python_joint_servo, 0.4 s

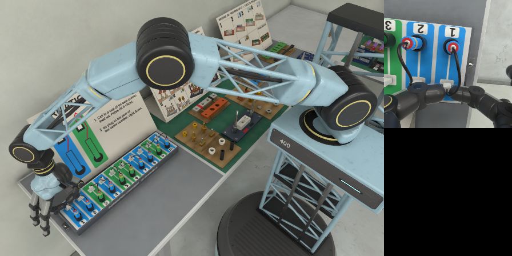R joints 32 64 -8 67 15 54 -55, 741 -467 51, 0 12 -99, 98 17 2, 4, tips 0 -16 158, 30 95 176, 0 11 160, -30 95 176. Torso joints 578. Base. Camera 779 184 915, -48 -52 -70, -74 67 1
arm.servo_j([0.562, 1.125, -0.134, 1.165, 0.269, 0.941, -0.968])
arm.gripper.move(0.004)
arm.move_thumb(0.000, -0.016, 0.158)
arm.move_index(0.030, 0.095, 0.176)
arm.move_middle(0.000, 0.011, 0.160)
arm.move_ring(-0.030, 0.095, 0.176)
torso.move(0.578)
base.move(0.000, 0.000, 0.000)

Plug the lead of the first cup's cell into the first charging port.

arm.servo_j([0.564, 1.124, -0.132, 1.168, 0.271, 0.939, -0.970])
arm.gripper.move(0.002)
arm.move_thumb(0.000, -0.017, 0.157)
arm.move_index(0.030, 0.115, 0.166)
arm.move_middle(0.000, 0.013, 0.159)
arm.move_ring(-0.030, 0.114, 0.166)
